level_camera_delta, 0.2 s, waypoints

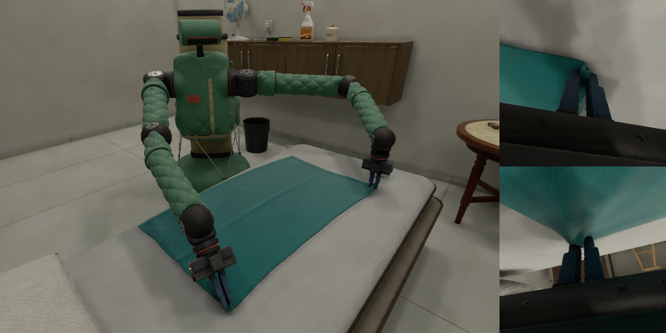R -69 596 464, 38 70 -61, 85 0 53, 6. L 515 599 1020, -1 100 0, 77 0 -63, 10. Camera 614, -1 44 90, 100 2 0

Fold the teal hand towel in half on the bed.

R498495501500498502494 L500497502499500500495
